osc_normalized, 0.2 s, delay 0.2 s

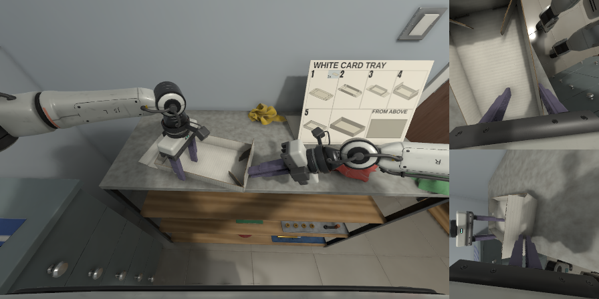R 418 -92 938, 23 74 -63, -18 -60 -78, 7. L 456 127 910, -2 1 -100, -93 36 2, 73. Base. Head 0 49. Camera 147 0 1352, 66 0 -75, 0 -100 0

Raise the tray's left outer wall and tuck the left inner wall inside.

[-0.001, -0.004, 0.022, -0.005, -0.010, -0.001, 0.53, 0.000, 0.000, 0.000, 0.000, 0.000, 0.000, -0.14, 0.000, 0.000, 0.000, 0.000, 0.000]
